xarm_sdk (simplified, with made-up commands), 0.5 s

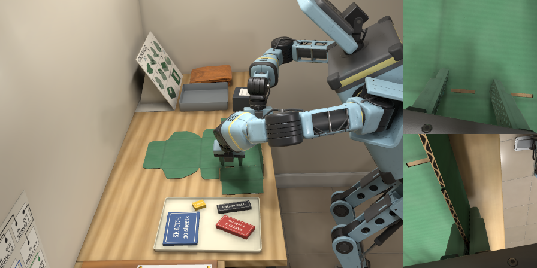R 457 4 34, -3 26 -96, -98 -18 -2, 3. L 538 168 18, 3 -45 -89, -100 -7 0, 55. Base. Camera 266 1580 970, 23 -84 -50, -97 -22 -7
right.set_servo_cartesian([456.7, 3.9, 34.4, -179.0, 15.3, -79.3])
right.set_gripper_position(21)
left.set_servo_cartesian([538.0, 168.5, 17.8, -180.0, -26.9, -86.0])
left.set_gripper_position(426)
base.move(0.0, 0.0, 0.0)

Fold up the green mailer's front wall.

right.set_servo_cartesian([456.4, 3.0, 32.9, -179.7, 15.2, -80.0])
right.set_gripper_position(0)
left.set_servo_cartesian([537.1, 172.1, 32.9, -180.4, -26.4, -85.8])
left.set_gripper_position(421)
